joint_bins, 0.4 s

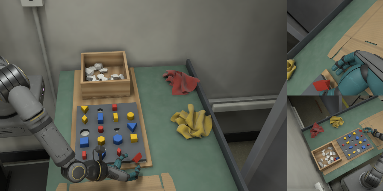R joints 62 57 12 89 84 46 -40, 510 -286 56, 61 73 -30, 62 -68 -40, 45, tips 13 10 105, 17 68 105, 3 68 105. Torso joints 504. Base. Camera 421 -851 897, 15 72 -67, 99 -16 5

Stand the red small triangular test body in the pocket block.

128 128 129 131 132 125 135 143 128 128 128 128 128 128 128 128 128 128 128 128 128
